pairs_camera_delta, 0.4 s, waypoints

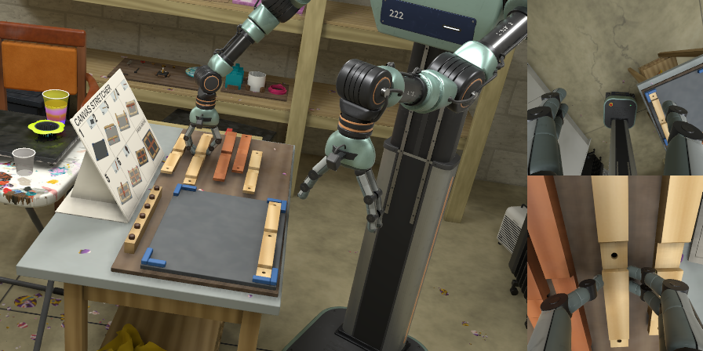R -195 -81 2009, -12 88 45, -99 -15 2, 28, tips 0 -22 144, 12 23 146, -12 23 146. L 136 57 1155, -12 88 45, -82 -35 45, 126, tips 0 75 145, 12 -74 147, -12 -74 147. Base. Camera 891, 13 -88 -45

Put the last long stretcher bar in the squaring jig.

R: position x=+5 y=-32 z=-18 grip=-15 thumb thumb_x=+0 thumb_y=+30 thumb_z=-15 index index_x=+0 index_y=-25 index_z=-10 middle middle_x=+0 middle_y=-25 middle_z=-10 | L: position x=+0 y=+0 z=+0 | base forward=+0 left=+0 turn_left=+0.0
